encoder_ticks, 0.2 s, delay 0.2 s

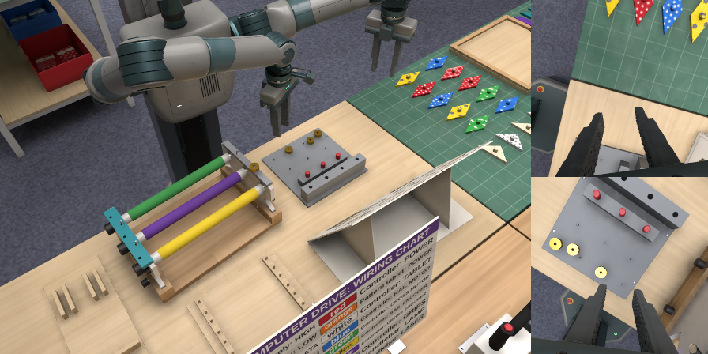R joints 127 -4 -102 106 -57 69 69, 393 145 1001, 0 0 -100, 50 -86 0, 38. L joints 121 83 -89 117 110 -116 -21, 397 499 1059, 0 0 -100, 87 50 0, 45. Torso joints 601. Base. Camera 1224 -318 1902, -58 28 -76, 49 87 -6
3488,2005,892,3253,1405,2833,2836,38,3428,2988,1037,3381,3295,725,1810,45,601,0,0,2048

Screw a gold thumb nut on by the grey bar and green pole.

3445,1969,924,3250,1360,2852,2668,38,3428,2988,1037,3381,3295,725,1810,45,601,0,0,2048
